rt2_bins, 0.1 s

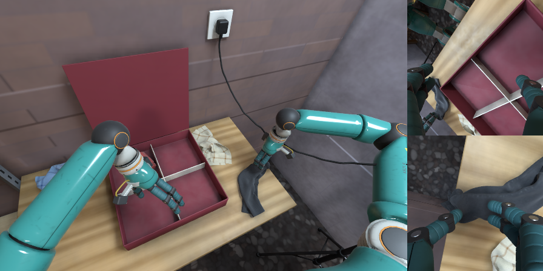R 481 -294 794, -1 3 -100, -23 97 4, 36, tips 0 -27 146, 12 26 147, -12 26 147. L 486 144 906, -31 -22 -93, 76 54 -38, 120, tips 0 70 145, 12 -68 146, -12 -68 146. Base. Camera 252 190 1447, 53 -39 -75, -51 -85 8

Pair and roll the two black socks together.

0 128 129 124 126 128 125 182 128 128 128 128 128 128 128 128 128 128 128 128 128 128 128 12 128 128 128 128 128 128 128 128 128 128 128 128
